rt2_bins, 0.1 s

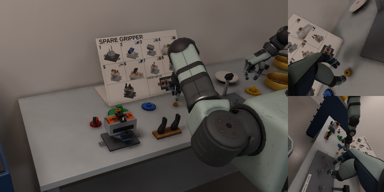R 431 -281 1018, 0 -1 -100, 42 91 -1, 10, tips 12 23 104, 12 56 105, 5 37 62, -8 34 55. L 623 -62 872, 1 0 -100, -93 36 -1, 33, tips 12 -17 104, 20 -62 106, 6 -62 106, -8 -34 55. Base. Camera -291 611 1520, 75 -42 -51, -46 -89 6

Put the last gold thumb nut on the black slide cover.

0 128 128 128 128 128 128 223 128 128 128 128 128 128 128 128 128 128 128 128 127 127 124 128 128 128 153 128 128 128 128 128 128 128 128 128 128 128 128 128 128 128
